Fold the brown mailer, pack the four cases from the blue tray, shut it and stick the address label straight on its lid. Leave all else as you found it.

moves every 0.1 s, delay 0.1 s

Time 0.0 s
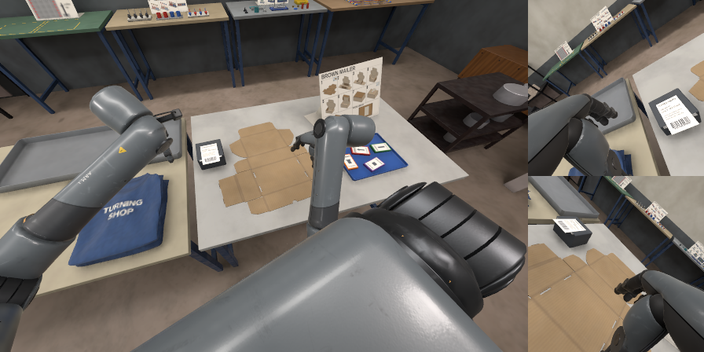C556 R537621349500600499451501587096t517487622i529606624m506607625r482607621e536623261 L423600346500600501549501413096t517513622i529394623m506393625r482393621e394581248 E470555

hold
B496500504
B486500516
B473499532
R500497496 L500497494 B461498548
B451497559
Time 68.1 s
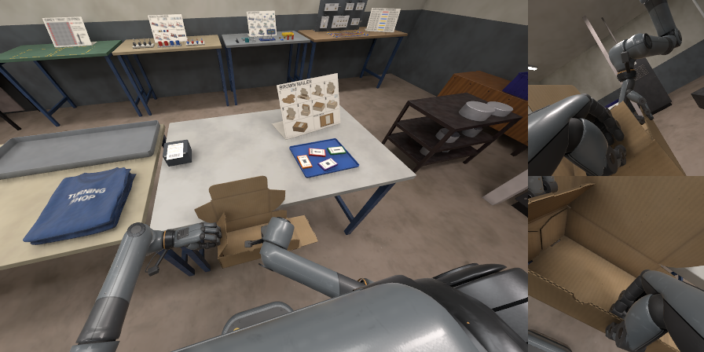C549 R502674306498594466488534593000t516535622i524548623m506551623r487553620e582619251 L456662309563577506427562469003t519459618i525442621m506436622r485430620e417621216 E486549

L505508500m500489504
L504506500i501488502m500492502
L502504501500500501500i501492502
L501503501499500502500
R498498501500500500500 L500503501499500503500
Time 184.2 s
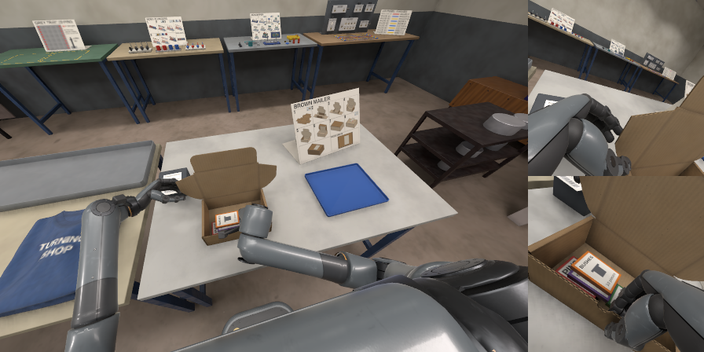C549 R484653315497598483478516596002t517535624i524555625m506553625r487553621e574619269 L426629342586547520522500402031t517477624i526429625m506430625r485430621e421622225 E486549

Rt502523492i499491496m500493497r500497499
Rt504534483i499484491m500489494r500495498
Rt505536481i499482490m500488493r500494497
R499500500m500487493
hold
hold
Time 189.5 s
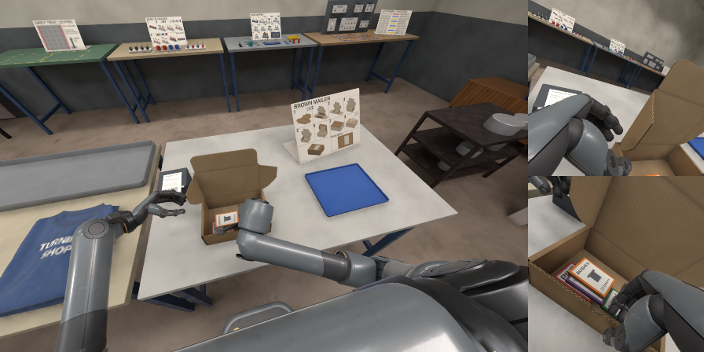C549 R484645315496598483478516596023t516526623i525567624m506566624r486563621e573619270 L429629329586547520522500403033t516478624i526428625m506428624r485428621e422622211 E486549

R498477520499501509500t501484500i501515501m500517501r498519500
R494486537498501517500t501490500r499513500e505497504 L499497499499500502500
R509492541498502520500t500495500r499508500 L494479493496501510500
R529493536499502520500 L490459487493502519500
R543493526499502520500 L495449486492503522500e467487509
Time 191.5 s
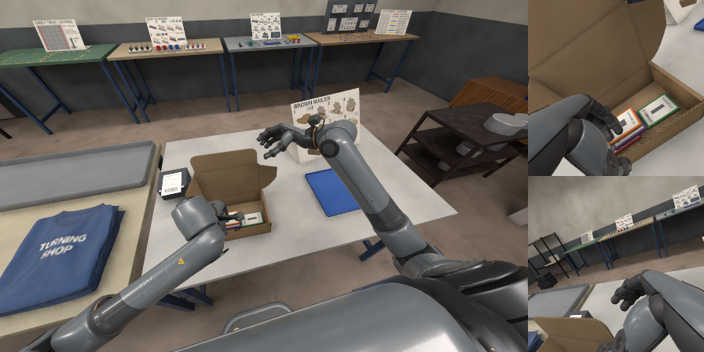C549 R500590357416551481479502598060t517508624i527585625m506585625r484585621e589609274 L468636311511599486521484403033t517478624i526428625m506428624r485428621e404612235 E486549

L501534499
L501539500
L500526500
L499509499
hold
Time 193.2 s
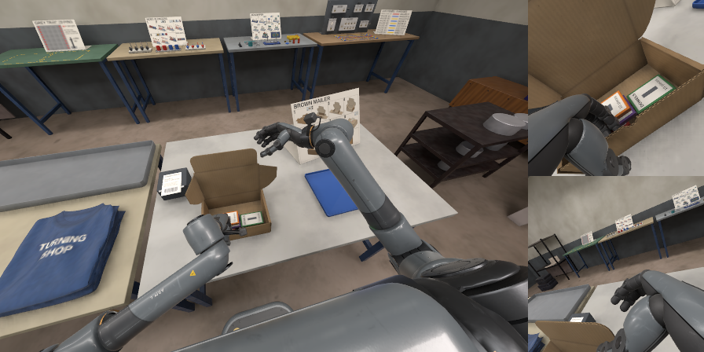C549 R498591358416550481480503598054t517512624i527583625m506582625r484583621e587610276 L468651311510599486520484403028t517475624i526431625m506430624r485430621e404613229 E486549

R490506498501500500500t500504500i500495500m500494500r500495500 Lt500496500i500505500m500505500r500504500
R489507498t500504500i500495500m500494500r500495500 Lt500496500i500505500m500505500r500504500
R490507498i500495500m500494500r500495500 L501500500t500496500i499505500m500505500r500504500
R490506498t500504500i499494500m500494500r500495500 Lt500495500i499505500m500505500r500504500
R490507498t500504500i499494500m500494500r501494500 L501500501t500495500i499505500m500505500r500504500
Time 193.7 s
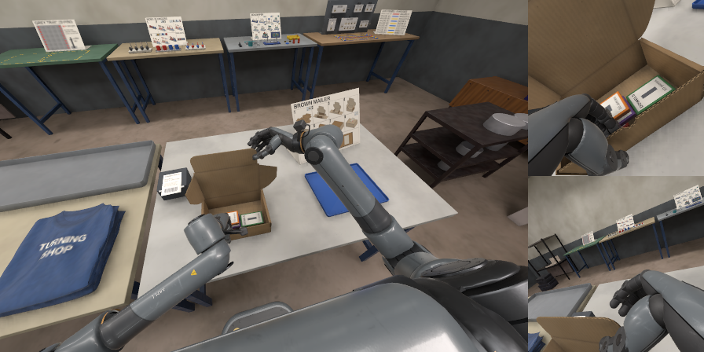C549 R492594357416550482480502598040t517518624i526575625m506574625r485575621e585611275 L469651311510599486520484403014t517468624i525438625m506438625r486436621e404613229 E486549

R490507498500499500500t500504500i499494500m500494500r500494500 L501500501500499500500t500495500i500501500m500501500r500504500
R490506498t500504500i499494500m500494500r501494500 Lt500495500m500499500r500504500
R494503498t500504500i499494500m500494500r501494500 L501500500t500495500r500504500
Rt500504500i499494500m500494500r501494500 L501500500t500495500r500504500
Rt500505500i499493500m500494500r501494500 L501500500t501496498i500504499m500503499r500501500
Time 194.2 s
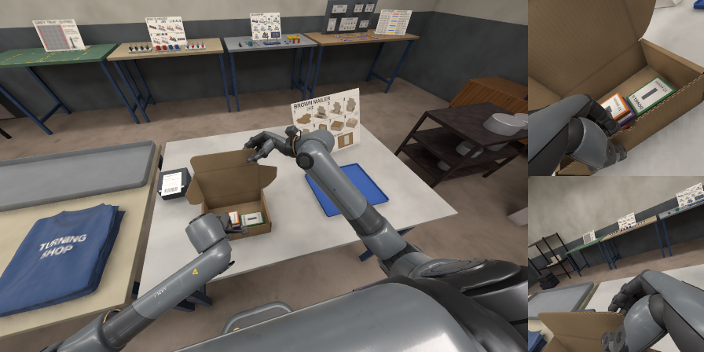C549 R488597356416550481479502598024t517524624i525566625m506564625r486566621e582613276 L469651312510599486521484404005t517461624i525440625m506439625r486441621e405614230 E486549

R500500500t500505500i499493500m500494500r501494500 L501500500t502485494i499511497m500507498r500502499
Rt500505500i499493499m500494499r501494500 L501502500t504473486i498518493m500510496r500504498
Rt500505500i499493499m500494499r501494500 L501503500t505466481i498521490m500511495r500505498
Rt500505500i499494500m500494500r501494499 L501505500
R500500500502500501500t500506500i500495500r500494499 L500506500m500509496e498499501
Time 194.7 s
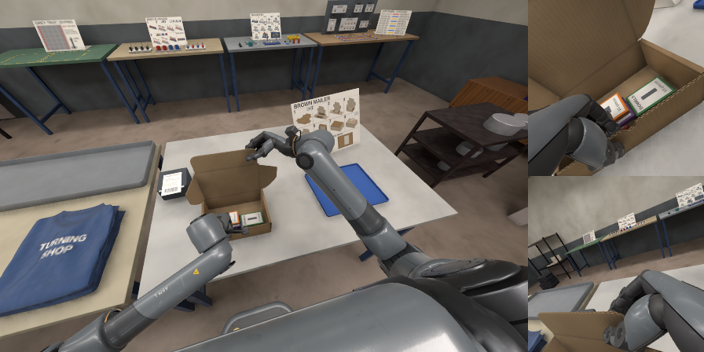C549 R488597356416550481479502598007t517531624i524555625m506555624r487556621e582613276 L469652312510599487521485403000t516457622i524444624m506443624r487443620e405614230 E486549

R501500498511500503500t500506500 Li498519491
R501500495521500505500t500506500r500498500
R501500493525500506500t501507497i500495498m500497498r500496500
R501500493526500506500t502521491i499486494m500493496
R501500494526500506500t504532483i498478489m500490494
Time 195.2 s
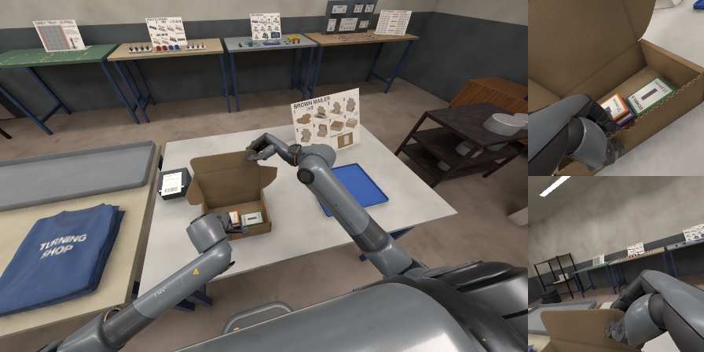C549 R488597354412548496480470593000t517536624i524553625m506550624r487550621e583616267 L469652312510599487521485403000t516457622i524444624m506443623r487443620e405613231 E486549

R501500494526499506500t505535482i498476488m500491495
R501502494525499506500i498475487
R501504494523499506500
R501505494523500506500i498474486m500493496e548450531
R503506495525501506500t503534482i498473486e540446539
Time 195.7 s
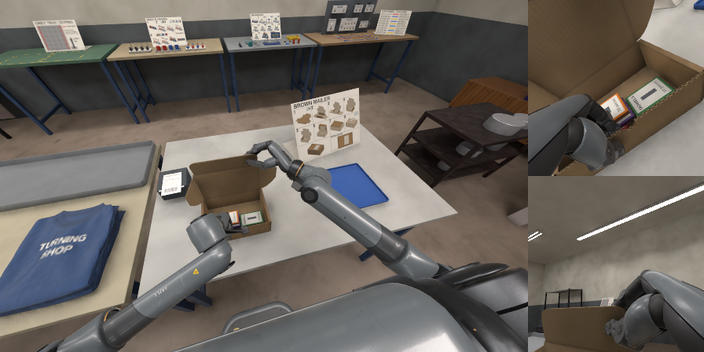C549 R488597351408535516485429569000t519538623i524554625m506548623r487548621e595610262 L469652312510599487521485403000t516457622i524444624m506443623r487443620e405613231 E486549

R504510496528500506500
R503516500533500507500
R502521503534499507500
R501521505529499506500t502532483
R501520506523499505500
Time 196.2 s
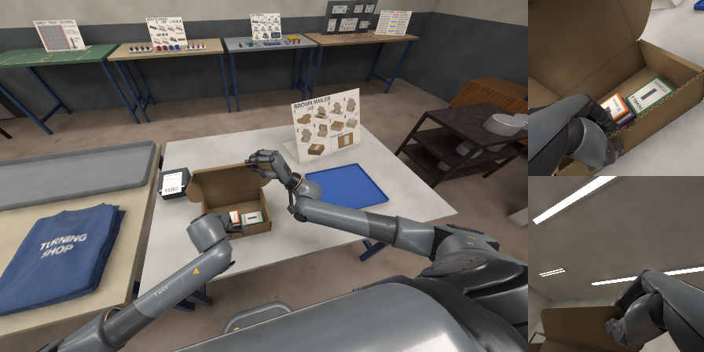C549 R489602350405510530496402520000t519539622i524555626m506549624r487548621e602596279 L469652313510599488521486403000t516457622i524444624m506443624r487443620e405613231 E486549

R501519506521499504500
R501519507521499503500 Lt507468482
R500521511522497503500t502531484m500489495r500499500
R500523515523495503500r500495497
R499523518523494502500
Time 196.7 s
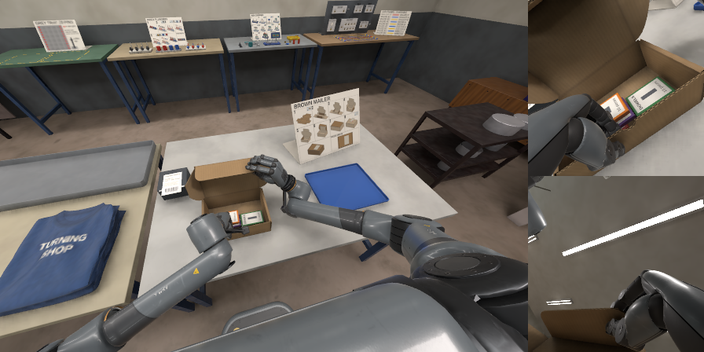C549 R488611353405488527505403478000t517539622i524553625m506551624r487549621e588602289 L469652313510599488521486403000t517457622i524444624m506443624r487443620e405613231 E486549

R499521517519494501500
R500513511510496500500
R501507504
R502505501
hold
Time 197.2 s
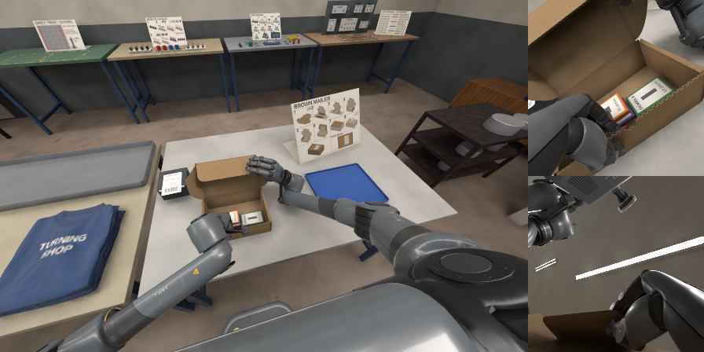C549 R487616357404479518511411456000t516538623i524551625m506551625r487550621e570603299 L469652313510599488521486403000t517457622i524444624m506443624r487443620e405613231 E486549

R502504501496500497500t503523490i499484492m500493496r500496498
R503500498490501496500t500505498i500496498m500498499r500499500
R503496495484501496500t500499500i500501500m500501500r500501500
R503494493482502496500t500499500i500501500m500501500r500501500e534496485
R502492493481502496500t500499500i500502500m500501500r500501499e533494484
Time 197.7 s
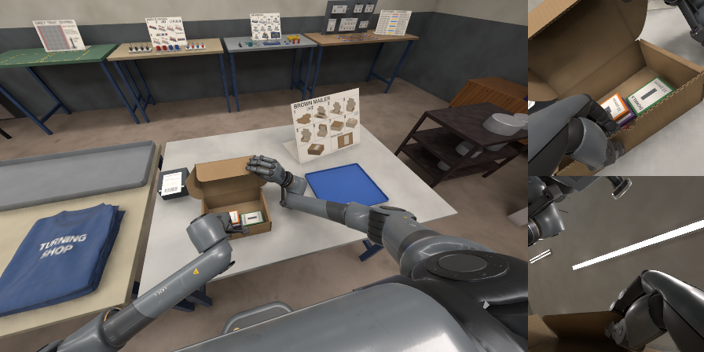C549 R488614356404486523507405469000t516536623i524553625m506553625r487552622e577603295 L469652313510599487521486403000t517457622i524444624m506443624r487443620e405613231 E486549

R502492493481502495500t500498500i500502500m500501500r500501499
R501492493482502496500t500494500i501509500m500509500r499508500
R501491493482502496500t500489500i502516500m500512500r499514500
R501491494482502496500t501485500i502522498m500517498r498518499
R500490493482502497500t501483500i502518498m500519498r498517500
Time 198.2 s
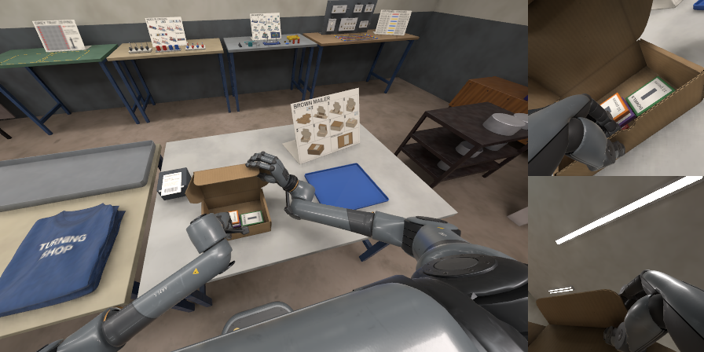C549 R489609352404502529499400502021t516528623i525567625m506564625r486563621e593599286 L469652312510599487521485403000t517457622i524444624m506443624r487443620e405613231 E486549

R504491494485502497500t500489500i501509499m500513499r499512500
R517494500492501498500i500501501m500506501 L500506498
R529498506
R533500508
R533501509494500499500
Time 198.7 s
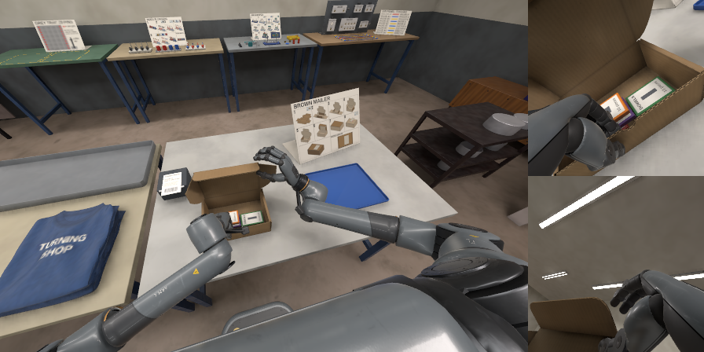C549 R498606351405510530495402520048t516515623i526579625m506579625r485578621e603594279 L469652312510599487521485403000t517457622i524444624m506443624r487443620e405613231 E486549

R533503512478500496500e522471493
R532506515465500494500e525461493
R529513516461499492500
R526519516463499492500
R522524516466500493500
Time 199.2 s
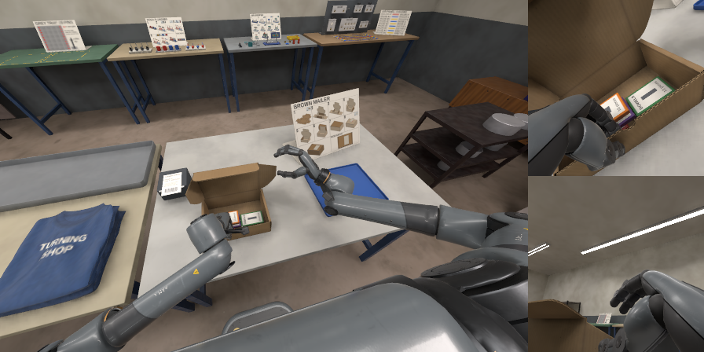C549 R515611358407532516486426566047t516514623i526578625m506579625r485578621e614578276 L469652313510599487521486403000t517457622i524444624m506443624r487443620e405613231 E486549

R517528516469501494500
R512532516471501494500
R504532513474500494500
R492529509476500494500
R480522504479500495500
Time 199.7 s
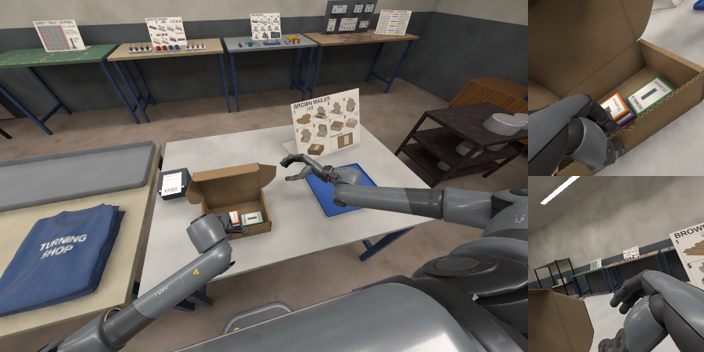C549 R521628364411545494480474594047t516514623i526578625m506579625r485578621e614568283 L469652312510599487521486403000t517457622i524444624m506443624r487443620e405613231 E486549

R471509499482500496500
R471498495486500497500
R482496496493500498500
R495498499498500499500
hold
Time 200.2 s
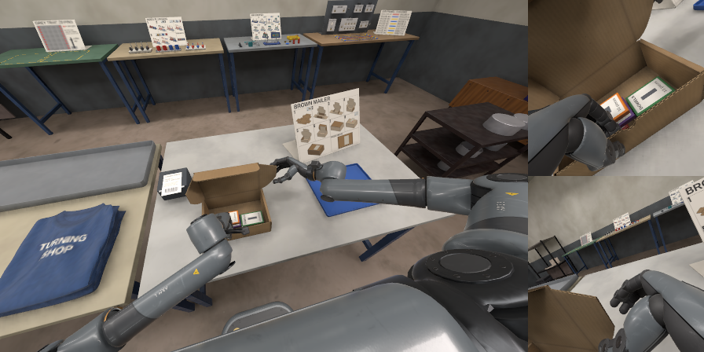C549 R509631363414547481479500598047t516514623i526578625m506579625r485578621e609568291 L469652312510599487521485403000t517457622i524444624m506443624r487443620e405613231 E486549

hold
R501499490500499500500
R504499479
R506500472500499500500
R505502469
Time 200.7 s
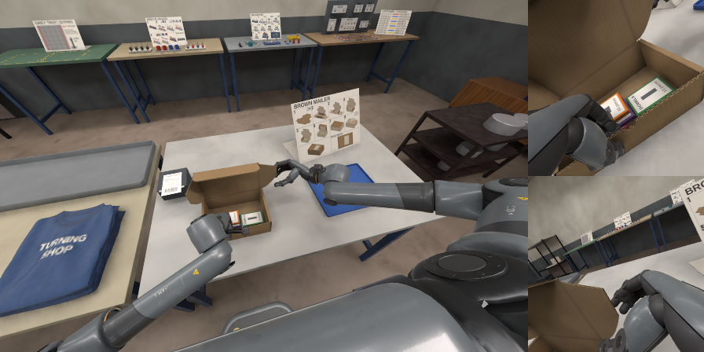C549 R511631357414547481478500598047t516514623i526578625m506579625r485578621e612567287 L469652312510599487521485403000t517457622i524444624m506443624r487443620e405613231 E486549

R499504468
R492506468
R482504472
R474501479
R469497489i500498500
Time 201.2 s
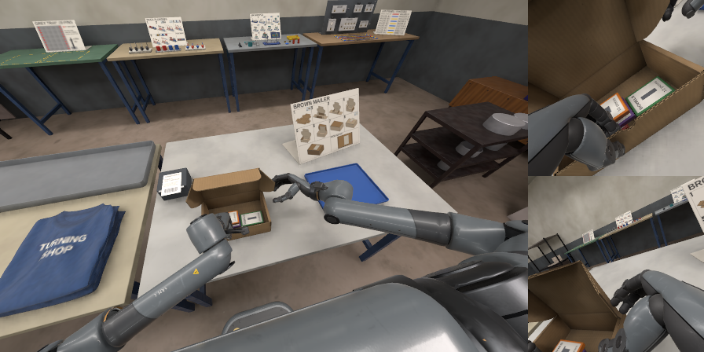C549 R507632341414547481478500598048t516514623i527580625m506579625r485578621e616577272 L469652312510599487521485403000t517457622i524444624m506443624r487443620e404613231 E486549

R467495499
R468494507i500497500
R475496510
R501500503500499500500i500501500
R527502496
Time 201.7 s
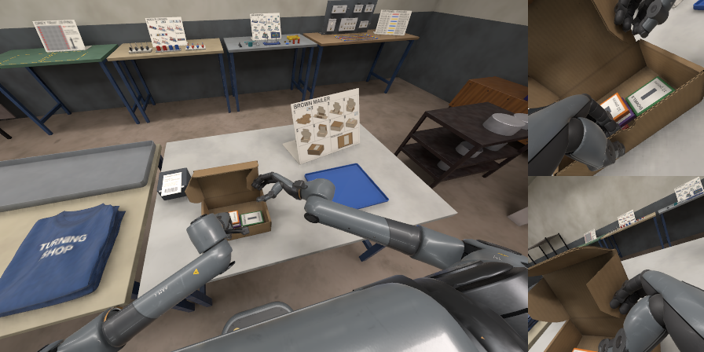C549 R494630342414547481478500598046t516514623i526576625m506578625r485578621e608594270 L469652312510599487521485403000t517457622i524444624m506443624r487443620e405613231 E486549

R533502501i500503500
R527501512 L500506498
R522500519
R520500519
R514499512 Lt507468482i498520491m500509496r500502500
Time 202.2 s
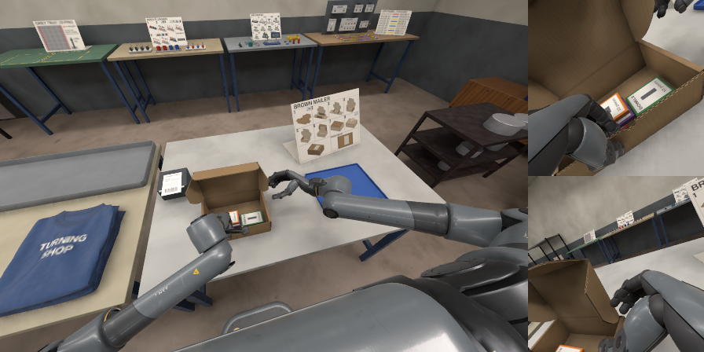C549 R509631346414547480477500597047t516514623i526578625m506579625r485578621e616574276 L469652312510599487521485403000t517457622i524444624m506443624r487443620e405613231 E486549

hold
hold
Li498520490r500504499
hold
R499501503
R498501509501501498500
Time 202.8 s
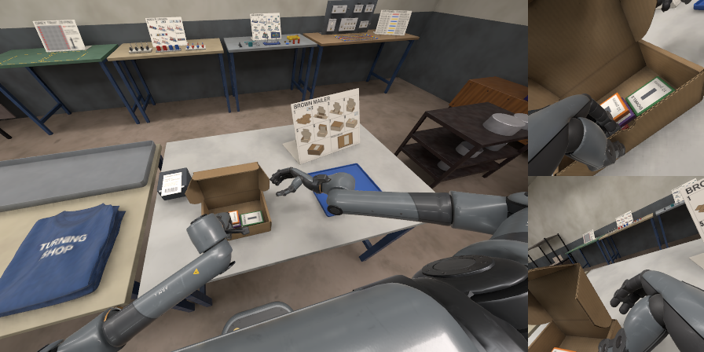C549 R512631348414547480477500597047t516514623i526578625m506579625r485578621e616567280 L469652312510599487521485403000t517457622i524444624m506443624r487444621e405613231 E486549

R497501517502502495500
R495502524503502493500
R494501530503501492500e490519508
R495499533502501491500e487524508
R496498533500500491500e484530506
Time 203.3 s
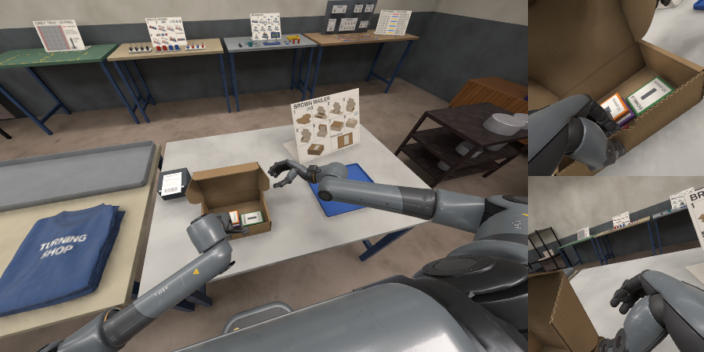C549 R509631360419557484479498598047t516514623i526578625m506579625r485578621e612574283 L469652312510599487521486403000t517457622i524444624m506443624r487444621e405613231 E486549

R497497530498499492500e481532506
R498495525496497494500e478532506
R498493517494494496500e475532505
R498492507493490499500e474529505
R499491499493487502500e473527504
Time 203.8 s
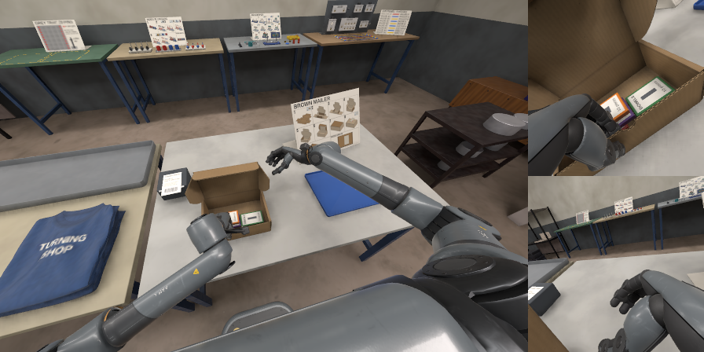C549 R508629372427563474472507596047t516514623i526578625m506579625r485578621e601590286 L469652312510599487521485403000t517457622i524444624m506443624r487444621e405613231 E486549

R499490493493485506500e472525503
R499490487494484509500e473522502
R500489484495484510500e475519501
R501490484497485511500e478515501
R501491486499487511500e482511501
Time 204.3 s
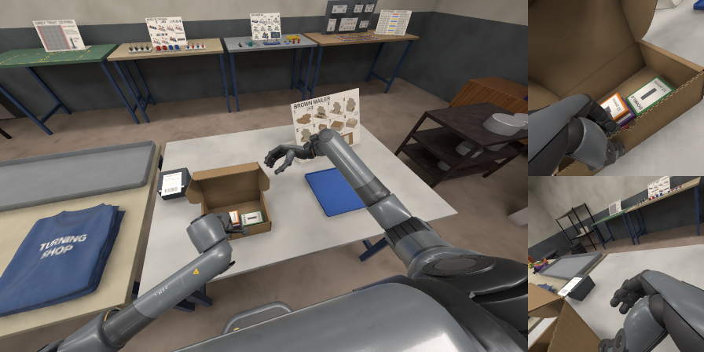C549 R508622366430549448445510583047t516514623i526579625m506579625r485578621e587603287 L469652312510599487521486403000t517457622i524444624m506443624r487444621e405613231 E486549

R501494489500490508500e486508501
R501496493500494505500e491505501
R500498498499497503500
hold
hold
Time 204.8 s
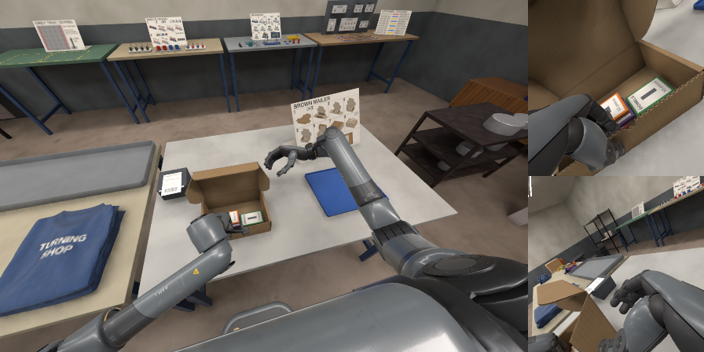C549 R509620361432540438434503575047t516514623i526579625m506579625r485578621e580607287 L469652312510599487521485403000t517457622i524444624m506443624r487444621e405613231 E486549

hold
R489502499501500500500t500498501i500502500m500502500r500503500 L500504498t505476489i499514494m500506497r500503499
R480503498501501500500 L500502498t501493497i500504498m500502499r500501500
R484502499i500502500 L500500498t500501500i500499500m500499500r500499500
L500497498499500499500t500501500i500499500m500499500r500499500
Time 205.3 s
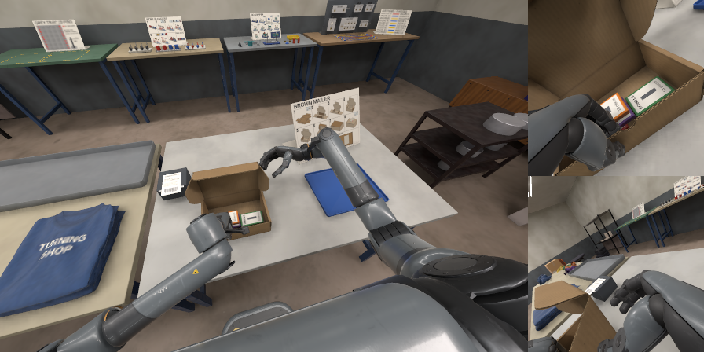C549 R503620360432541439434503575051t516513624i527580625m506580625r484581621e579608287 L469652312510599487521485403000t517458623i524443624m506443624r487443621e405613231 E486549

L498484499499502495500t500501500i500499500m500498500r500498500
R501500499 L495471500499503491500t500502500i500498500m500498500r500497500
L493465501499503489500t500509500i501494500m500494500r499494500
L490467501499504487500t500517500i501488500m500488500r499490500
L479477499500507484500t500519500i501484500m500484500r499487500
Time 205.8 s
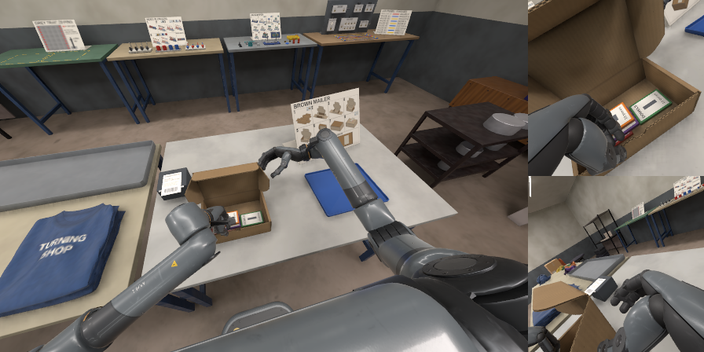C549 R503620360432541439434503575051t516512624i527581625m506580625r484581621e578608287 L467639312523596484514481403011t517465623i525438624m506437624r486438621e401611229 E486549

L467487496502510481500t500519501i502482501m500483501r499485500
L461490494503511479500i501489500r499488500
L459491494504511478500t500507500m500495500r499492500
L459491496504510478500m500499500
L459491498503509479500
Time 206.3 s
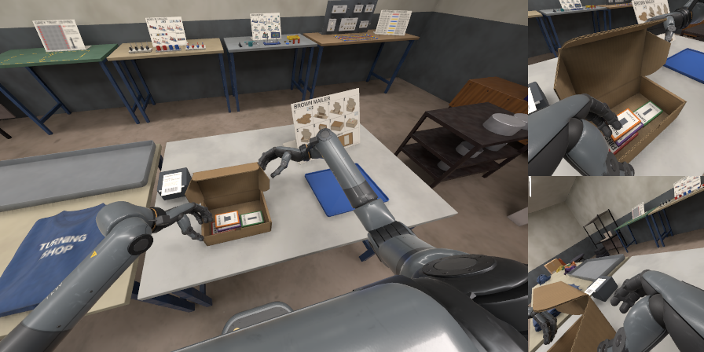C549 R503620360432541439435503576051t516512624i527581625m506580625r484581621e579609287 L450632310553582481488485402051t517487624i527419624m506419625r484420621e390601212 E486549

L459488502501506481500
L459487508500503482500
L464488519499501484500
L471490530499500485500
L482493539499501487500
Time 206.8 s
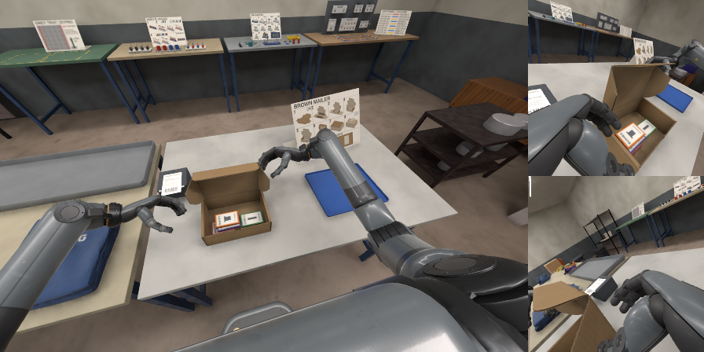C549 R503620360432541439435503576051t516512624i527581625m506580625r484581621e578609287 L429625315576561477477493403052t517487623i527419624m506419625r484419621e387597211 E486549

L491495544499501489500
L500496544499500491500
L507496542499500492500
L517494536500500493500
R499500499501500500500 L525492527500499495500
